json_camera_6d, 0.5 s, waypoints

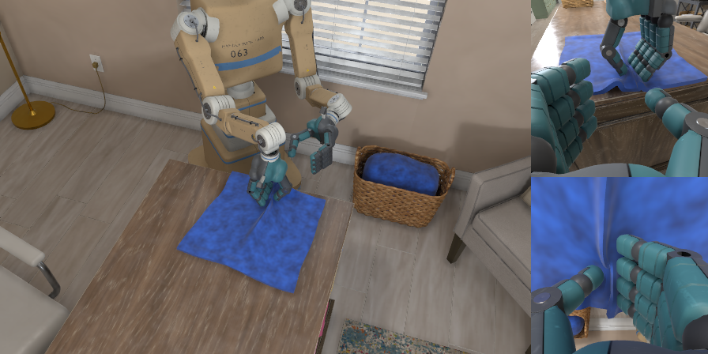R 9 54 1770, -3 68 73, -95 -25 20, 16, tips 0 -34 180, 43 7 184, 14 7 184, -14 7 184, -43 7 184. L 140 -73 1824, -53 74 -40, -84 -40 37, 67, tips 0 48 181, 43 -45 184, 14 -45 184, -14 -45 184, -43 -45 184. Camera 2145, 0 -68 -73
{"right": {"position": [0.009, 0.054, 1.770], "rotation": [-0.315, 0.692, -0.649, -0.949, -0.248, 0.196], "gripper": 0.016, "thumb": [0.000, -0.034, 0.180], "index": [0.043, 0.007, 0.184], "middle": [0.014, 0.007, 0.184], "ring": [-0.014, 0.007, 0.184], "little": [-0.043, 0.007, 0.184]}, "left": {"position": [0.140, -0.073, 1.824], "rotation": [-0.116, -0.536, -0.836, -0.837, -0.401, 0.373], "gripper": 0.067, "thumb": [0.000, 0.048, 0.181], "index": [0.043, -0.045, 0.184], "middle": [0.014, -0.045, 0.184], "ring": [-0.014, -0.045, 0.184], "little": [-0.043, -0.045, 0.184]}}

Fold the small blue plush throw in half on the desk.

{"right": {"position": [0.009, 0.057, 1.775], "rotation": [-0.315, 0.693, -0.648, -0.949, -0.253, 0.191], "gripper": 0.000, "thumb": [0.000, -0.008, 0.172], "index": [0.043, -0.004, 0.179], "middle": [0.014, -0.004, 0.179], "ring": [-0.014, -0.004, 0.179], "little": [-0.043, -0.004, 0.179]}, "left": {"position": [0.141, -0.072, 1.824], "rotation": [-0.117, -0.536, -0.836, -0.837, -0.400, 0.373], "gripper": 0.067, "thumb": [0.000, 0.048, 0.181], "index": [0.043, -0.045, 0.184], "middle": [0.014, -0.045, 0.184], "ring": [-0.014, -0.045, 0.184], "little": [-0.043, -0.045, 0.184]}}
